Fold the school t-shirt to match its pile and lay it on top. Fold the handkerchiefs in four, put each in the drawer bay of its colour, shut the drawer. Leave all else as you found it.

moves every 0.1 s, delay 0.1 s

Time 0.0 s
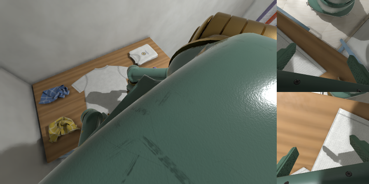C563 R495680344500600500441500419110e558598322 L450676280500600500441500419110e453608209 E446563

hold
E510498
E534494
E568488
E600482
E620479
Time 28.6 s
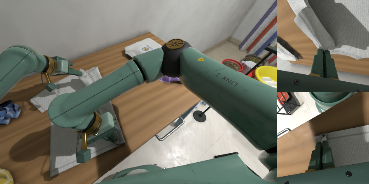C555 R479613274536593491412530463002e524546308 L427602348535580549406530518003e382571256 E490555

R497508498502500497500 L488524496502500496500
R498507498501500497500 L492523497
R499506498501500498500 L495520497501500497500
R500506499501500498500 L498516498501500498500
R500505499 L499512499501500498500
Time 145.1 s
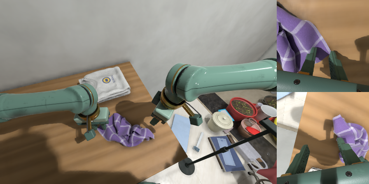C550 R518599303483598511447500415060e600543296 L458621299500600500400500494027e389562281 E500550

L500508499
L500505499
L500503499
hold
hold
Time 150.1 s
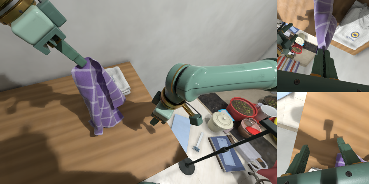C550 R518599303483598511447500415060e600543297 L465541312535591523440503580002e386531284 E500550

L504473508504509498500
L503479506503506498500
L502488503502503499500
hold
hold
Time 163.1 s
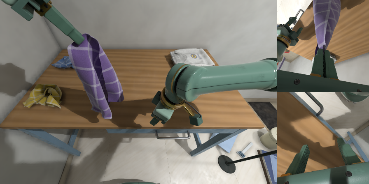C550 R518599303483598511447500415060e600543296 L467531316540588523450500586002e389526286 E500550

hold
hold
hold
hold
hold
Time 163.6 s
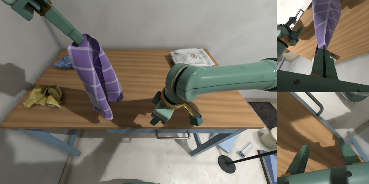C550 R518599303483598511447500415060e600543296 L467531316540588523450500586002e389526286 E500550

hold
hold
hold
hold
hold
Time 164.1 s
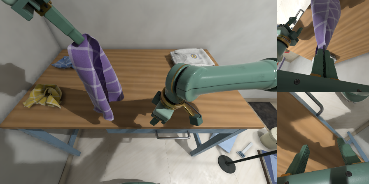C550 R518599303483598511447500415060e600543296 L467531316540588523450500586002e389526286 E500550

hold
hold
L500499501500498500500
L500499502500496500500
L501499503500495500500
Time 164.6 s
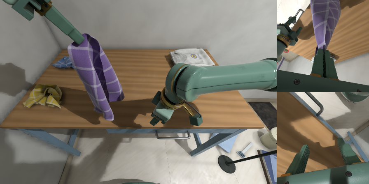C550 R518599303483598511447500415060e600543296 L467531316540589524448500585002e389525286 E500550

L501500504500494500500
L501500505500493500500
L501500505500492500500
L501499505500491501500
L501499506499491501500
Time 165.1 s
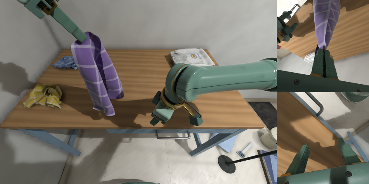C550 R518599303483598511447500415060e600543296 L467531319536589528438501578002e390524286 E500550

L501499507499490500500
L501500508500489500500
L501500508500489500500
L502500508500489500500
L502500508499488501500
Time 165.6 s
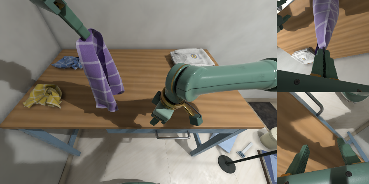C550 R518599303483598511447500415060e600543297 L468531323530589533424501565002e392520287 E500550

L502500509499487501500
L502500509500486500500
L501500509500486500500
L501500509499486500500
L502500510499485501500e511490504
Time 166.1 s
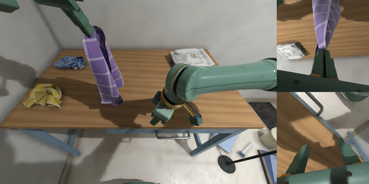C550 R518599303483598511447500415060e600543297 L468531328520590538410501544002e396515288 E500550

L502499510500485501500e511491504
L503499510500485501500
L502500510499484500500
L503500510499484500500
L503499510500484501500
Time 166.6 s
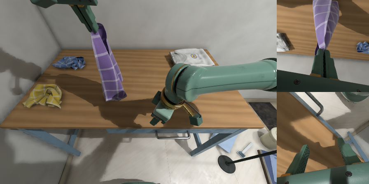C550 R518599303483598511447500415060e600543296 L469532334508591540401501517002e402509290 E500550

L503499511500484501500
L502499510500484500500
L502500510500485500500
L502500510500485500500
L503500510500485499500
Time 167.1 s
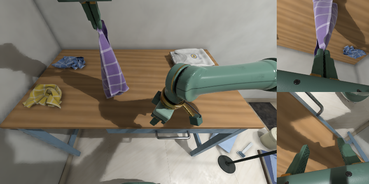C550 R518599303483598511447500415060e600543297 L471532340495592540401500488002e409503291 E500550

L503500509500485499500
L502500509500485500500
L503500509500485500500e517495503
L503500508500486500500
L503500508500486500500
